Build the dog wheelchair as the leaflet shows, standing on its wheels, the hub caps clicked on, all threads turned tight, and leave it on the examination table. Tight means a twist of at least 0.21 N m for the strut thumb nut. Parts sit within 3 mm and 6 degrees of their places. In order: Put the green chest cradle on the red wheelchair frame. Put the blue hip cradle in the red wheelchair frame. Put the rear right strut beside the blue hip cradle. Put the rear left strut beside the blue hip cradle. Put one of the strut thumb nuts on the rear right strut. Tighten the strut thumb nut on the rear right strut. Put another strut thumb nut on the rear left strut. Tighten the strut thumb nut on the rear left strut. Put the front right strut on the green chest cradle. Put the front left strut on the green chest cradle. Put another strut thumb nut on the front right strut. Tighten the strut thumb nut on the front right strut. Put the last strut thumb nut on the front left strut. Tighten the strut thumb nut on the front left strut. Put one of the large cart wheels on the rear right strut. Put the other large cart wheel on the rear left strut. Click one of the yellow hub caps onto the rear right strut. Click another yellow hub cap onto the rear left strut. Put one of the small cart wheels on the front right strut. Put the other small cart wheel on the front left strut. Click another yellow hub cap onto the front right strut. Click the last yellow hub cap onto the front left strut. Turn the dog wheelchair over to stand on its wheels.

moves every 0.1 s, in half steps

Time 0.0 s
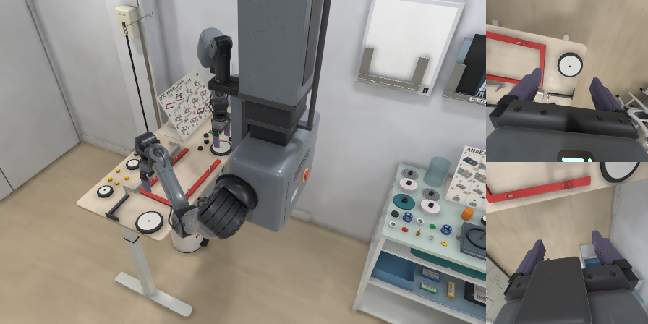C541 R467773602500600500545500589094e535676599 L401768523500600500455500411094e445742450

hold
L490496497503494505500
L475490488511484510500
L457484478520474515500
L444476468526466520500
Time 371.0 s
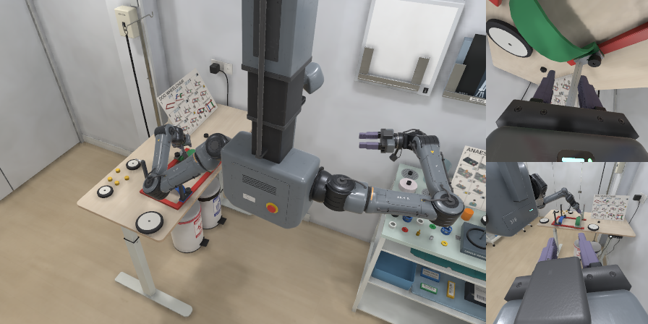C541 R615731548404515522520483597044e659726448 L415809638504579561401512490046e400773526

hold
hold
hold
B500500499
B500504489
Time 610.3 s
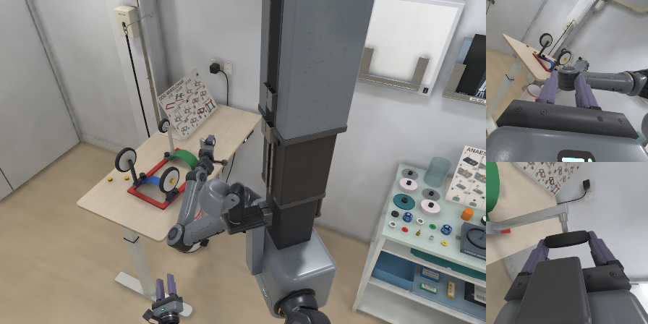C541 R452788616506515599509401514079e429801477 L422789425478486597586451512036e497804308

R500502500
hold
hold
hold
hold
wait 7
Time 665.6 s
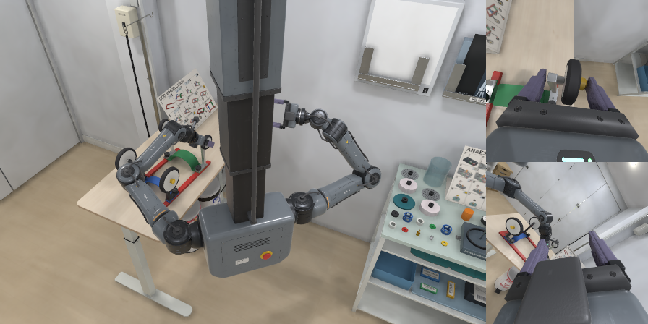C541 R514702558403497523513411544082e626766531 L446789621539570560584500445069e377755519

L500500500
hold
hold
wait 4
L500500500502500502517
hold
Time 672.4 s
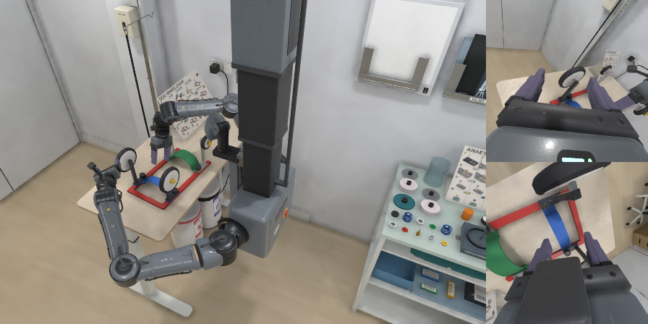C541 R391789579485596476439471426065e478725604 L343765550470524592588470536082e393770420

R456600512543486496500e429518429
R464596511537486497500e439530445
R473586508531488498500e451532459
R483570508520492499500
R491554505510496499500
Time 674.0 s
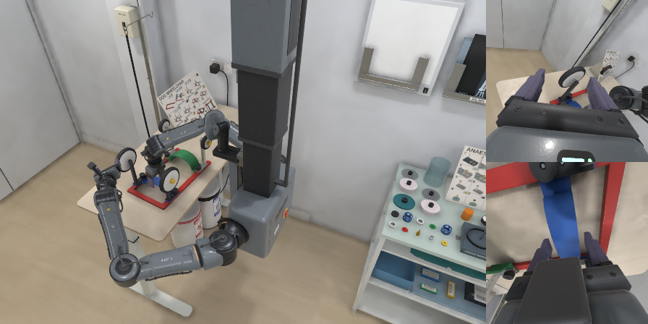C541 R382824583490599506448500415062e461738592 L343765550470524592588470536082e393770420

R500502500500500500460
R500500500500500500460
R498500500500500500490
R498500500500500500490
R498500500500500500490
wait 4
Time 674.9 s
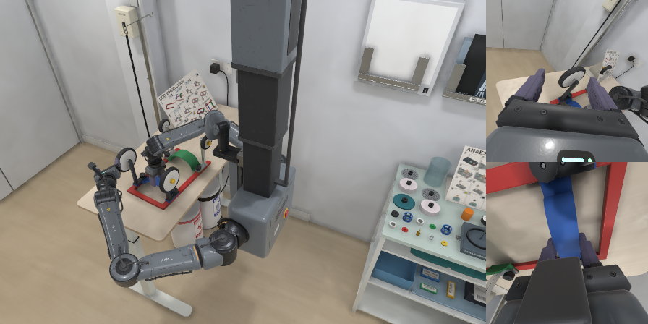C541 R382824583490599506448500415045e461738592 L343765550470524592588470536082e393770420

R513498492
R528498486
R537498483
R539498483500502500521
R537498483
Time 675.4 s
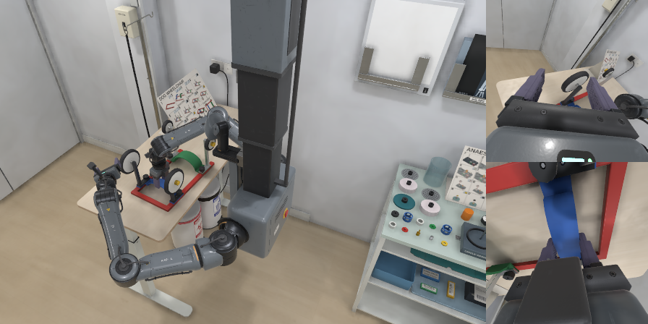C541 R389824579489599507449500414045e465736597 L343765550470524592588470536082e393770420

R532498484
R521498491
hold
R500500498
hold
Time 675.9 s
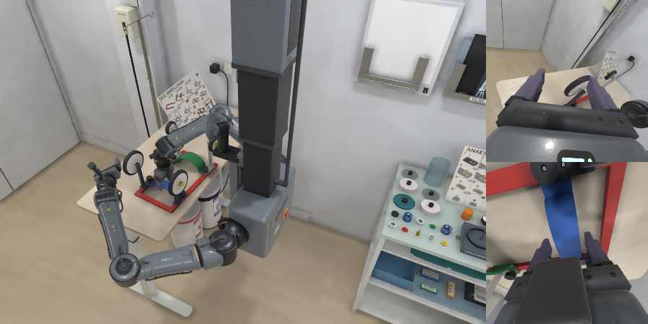C541 R393824577490599507448500415066e467734599 L343765550470524592588470536082e393770420

R500502500
hold
hold
hold
R498464502 L505518507505512495497
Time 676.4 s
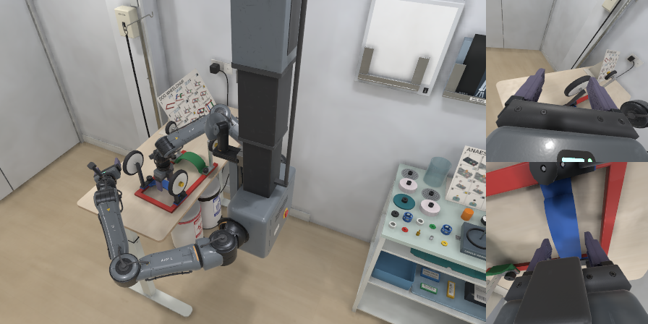C541 R393824577490599506448500415066e467735599 L343766551471524593589470535082e393770420

R499430510497498504500 L510540514511526491500
R496422544494484517500e559462541 L512566518517536494500
R495428582491470533494 L513586520521542497500
R503436605490464541500 L515600522522542503500
R517448609488464543488 L517602525521540511460
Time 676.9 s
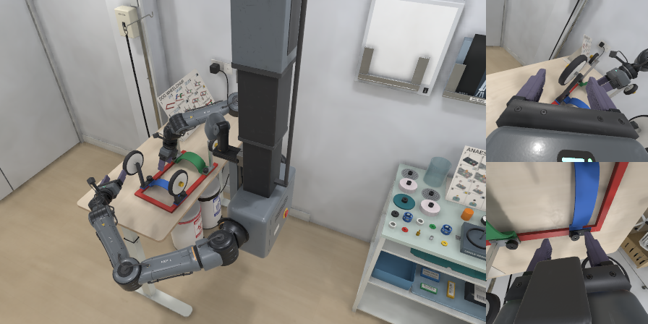C541 R393804596465593495471484406066e487728614 L346787556507509599594465496072e392783425

R531462607488462543500 L518602527518540519460
R542474605488462545482 L522600533515540522471
R553486600488462545500 L528594544513540526500
R565496596488462545494 L533582553512538530500
R577506587488460545500 L535562553508534529500
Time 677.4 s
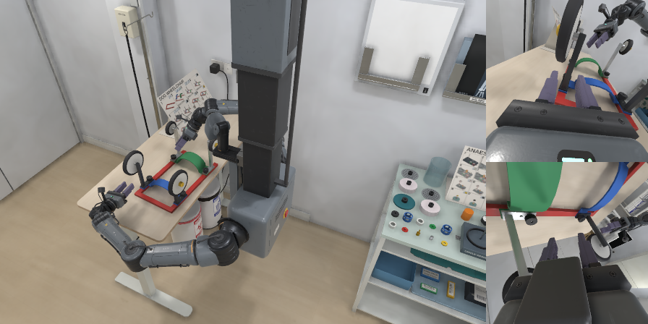C541 R408799623436569467516470406042e526747636 L354813567542502591590491458036e391792450

R584514578488460545494 L534546547505528525500
R590524563487460547500 L526524542502516514500
R594532550487460547500 L521508537
R597536532487460547500 L513502520
R597540516488460545500 L503502505500500500500
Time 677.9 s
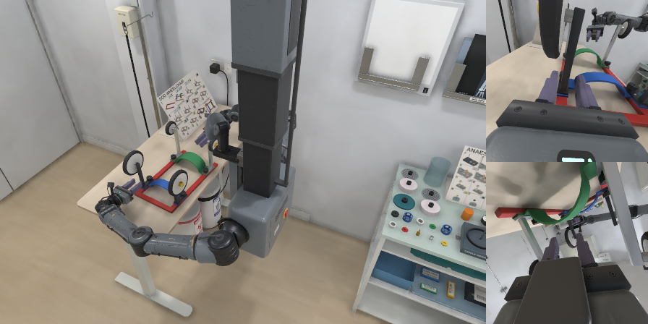C541 R434807637432534435562479424036e550768638 L360817576551505586586500449036e394792467

R594544493488460545500
R588544476488462545500
R576538464489468537500
R554530457492474527500
R523518455496484516500
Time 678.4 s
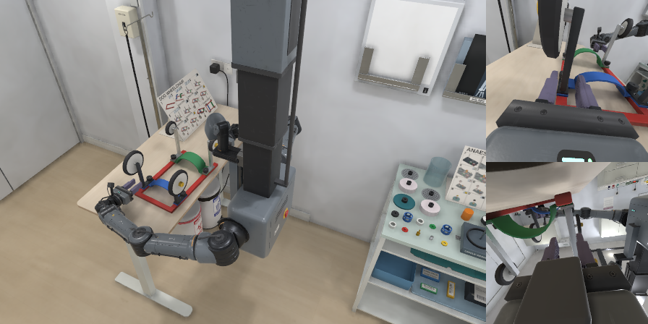C541 R454817629447507415585499447036e556776636 L360818576551505586586500449036e394792467

R496508459497492508500
R489504474
hold
hold
hold
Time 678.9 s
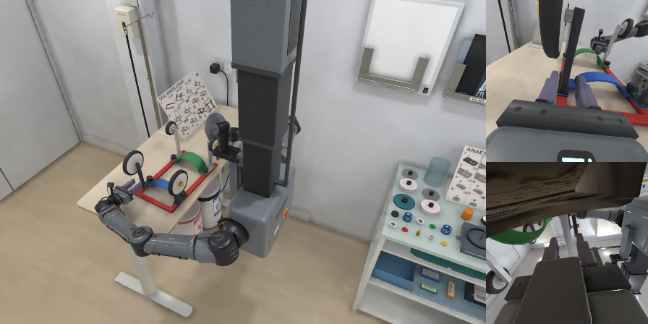C541 R453818624449505414586500449036e555776637 L360817576551505586586500449036e394792467

hold
R493498491 L505498511
R487498480500500498500 L509498519
R484500473 L514500526
R486502474500500500464 L514502526500500500464
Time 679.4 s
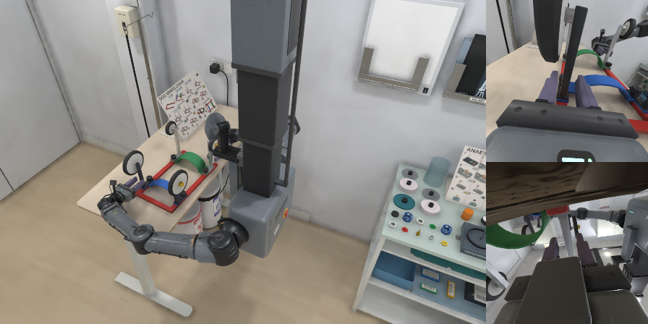C541 R450817620449505414586500449036e554776637 L363817581551505586586500449036e395792469

R487502478500500500500 L513502522
R490500482 L510500518
R495500491
R498500498 L502500502
hold
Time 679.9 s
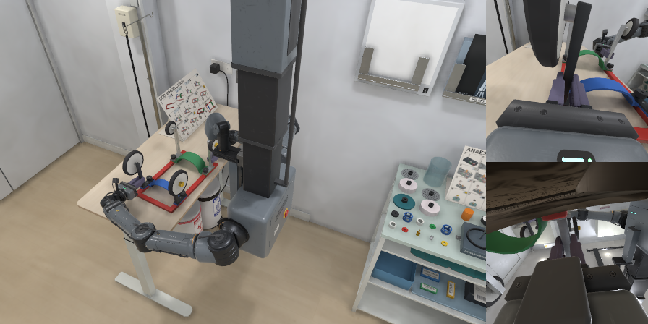C541 R448818617449505414586500449015e554776637 L364817584551505586586500449016e396793472

hold
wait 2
R498492500 L500492500
R498484500 L500484500
R498474500 L500474500
R498470500 L499466504500500502500
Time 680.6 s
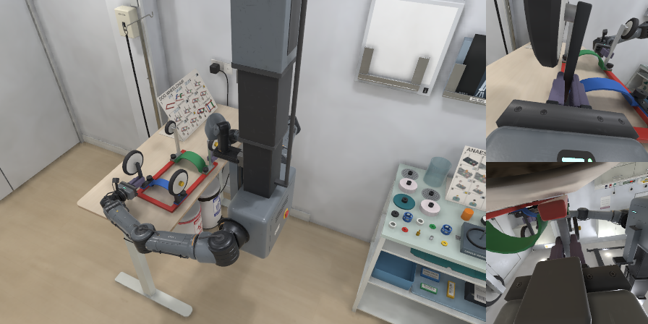C541 R448815616449506414586500448015e555776637 L365816583551505586586500449015e395792470

R498476502 L497472506
hold
hold
R498496500
hold
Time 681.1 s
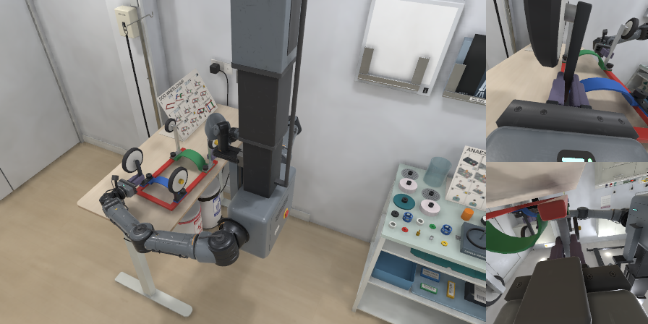C541 R449813616448506415586500448015e556776636 L365813583551505586586500449015e394790470

hold
hold
hold
R498492500498498498500 L500496502498500498500
R496472499491498489500 L498496502493500489500
